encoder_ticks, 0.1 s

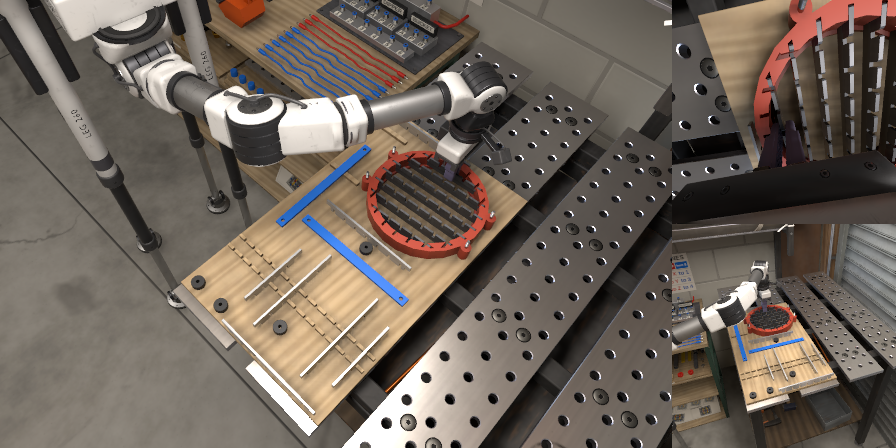R joints -3 105 -96 71 -74 90 60, 724 388 41, 0 0 -100, 22 -98 0, 7. Torso joints 638. Base. Camera 1077 -176 859, -41 32 -85, 60 80 1
2011,3244,954,2851,1209,3067,2735,7,638,0,0,2048

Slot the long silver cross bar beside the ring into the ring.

2010,3252,959,2845,1214,3076,2733,8,638,0,0,2048
